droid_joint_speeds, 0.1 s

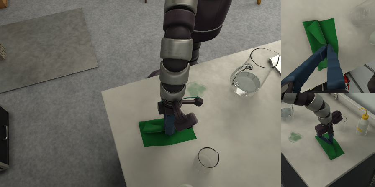R joints -26 29 -19 7 7 18 71, 435 603 877, 3 21 -98, 16 96 21, 1. Torso joints 323. Camera 624 867 1680, -14 -50 -85, -95 32 -2

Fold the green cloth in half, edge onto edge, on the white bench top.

[0.35, -0.08, -0.23, 0.14, 0.41, -0.24, -0.25, 1.00, 0.000]
